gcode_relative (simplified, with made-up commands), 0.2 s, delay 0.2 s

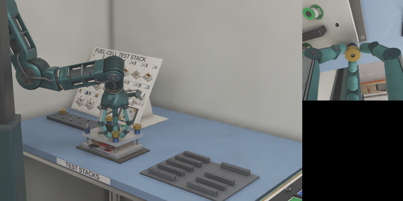R 80 -385 90, 0 -1 -100, -100 -9 0, 30, tips 0 -22 153, 21 12 152, -20 12 153. Base. Camera -1459 -525 641, 96 1 -27, 1 -100 0

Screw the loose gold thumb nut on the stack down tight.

G91 G1 X-0.6 Y-0.1 Z0.1 A-0.1 B0.0 C-19.3 S10.0
M100 (thumb) 0.0 3.2 -1.5
M100 (index) -2.7 -1.4 -1.3
M100 (middle) 2.5 -1.8 -1.5
